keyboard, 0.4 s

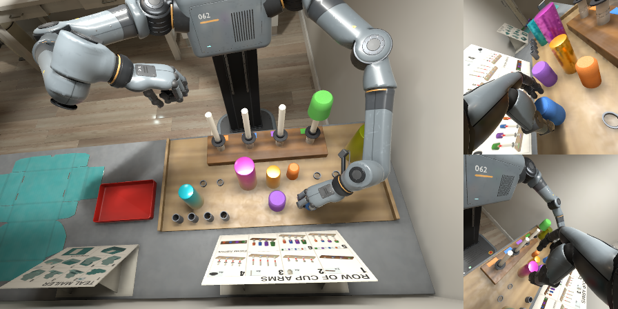R -217 475 394, 1 100 0, 96 -1 27, 31, tips 17 14 124, 26 79 125, 6 44 75, -13 41 66. L 164 862 227, 0 100 -1, 97 0 26, 64, tips 17 -7 124, 27 -87 125, 6 -87 124, -13 -40 66. Base. Camera 948, -12 89 43, 99 14 0

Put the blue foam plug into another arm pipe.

R> x1 L> d1 f7 z2 thumb 0 -1 0 index 0 -1 0
